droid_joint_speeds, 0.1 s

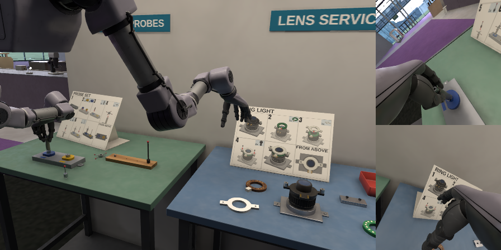R joints 18 18 88 4 -68 25, 584 -428 1120, 7 3 -100, 91 -41 5, 96, tips 15 -12 123, 26 105 124, 5 106 125, -16 106 122, -40 102 103. L joints 0 5 86 -32 -86 93, 392 412 982, 0 0 -100, 0 -100 0, 10, tips 15 -33 124, 21 -58 125, 5 -59 125, -12 -43 56, -28 -40 51. Torso joints 716. Base. Camera -449 -623 1399, 90 34 -28, 36 -93 2

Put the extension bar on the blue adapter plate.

[0.01, 0.00, -0.01, 0.00, 0.00, 0.00, 0.00, 0.000, 0.000, 0.000, 0.000, 0.000, 0.000, 0.000, 0.000, 0.000, 0.000, 0.000, 0.000, 0.000, 0.000, 0.000, -0.23, 0.07, 0.24, 0.08, 0.45, -0.62, 1.00, 0.000, 0.000, 0.000, 0.000, 0.000, 0.000, 0.000, 0.000, 0.000, 0.000, 0.000, 0.000, 0.000, 0.000, 0.000, 0.000, 0.000, 0.000, 0.00]
